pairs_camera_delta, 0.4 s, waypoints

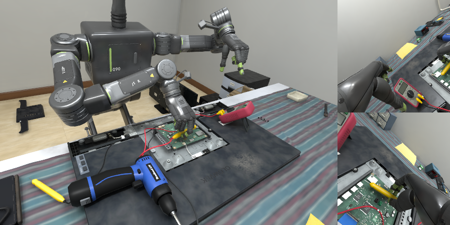R 50 69 683, -8 85 52, 66 44 -61, 9, tips 15 33 124, 24 57 125, 6 57 125, -10 43 56, -22 42 51. L 244 -164 733, 2 95 31, -41 -28 87, 69, tips 15 12 123, 15 -101 125, 6 -43 74, -10 -40 66, -21 -39 60. Camera 477, 8 -85 -53

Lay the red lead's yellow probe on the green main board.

R: position x=-1 y=+8 z=+4 grip=-9 thumb thumb_x=+2 thumb_y=+15 thumb_z=-5 index index_x=-1 index_y=-7 index_z=-2 middle middle_x=+0 middle_y=-7 middle_z=-3 ring ring_x=+0 ring_y=-1 ring_z=+0 little little_x=+1 little_y=+0 little_z=+0 | L: position x=+0 y=+0 z=+0 grip=+1 thumb thumb_x=+0 thumb_y=+1 thumb_z=-1 index index_x=+0 index_y=-4 index_z=-2 middle middle_x=+0 middle_y=+0 middle_z=+0 ring ring_x=+0 ring_y=+0 ring_z=-1 little little_x=+0 little_y=+0 little_z=+0
